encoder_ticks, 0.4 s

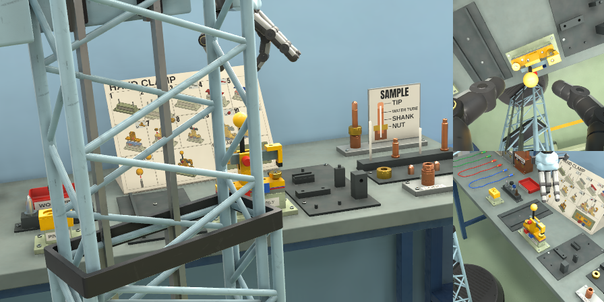R joints 32 43 -35 127 58 27 24, 300 -442 336, 0 0 -100, -74 -67 0, 60, tips 0 -42 176, 30 122 159, 0 41 178, -30 125 156. Torso joints 899. Camera -952 478 585, 79 -55 -28, -59 -81 -7
2412,2540,1654,3494,2714,2358,2320,60,0,-42,176,30,122,159,0,41,178,-30,125,156,899

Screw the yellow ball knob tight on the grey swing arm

2414,2543,1656,3492,2715,2357,2318,60,0,-43,176,30,125,157,0,41,178,-30,125,156,899
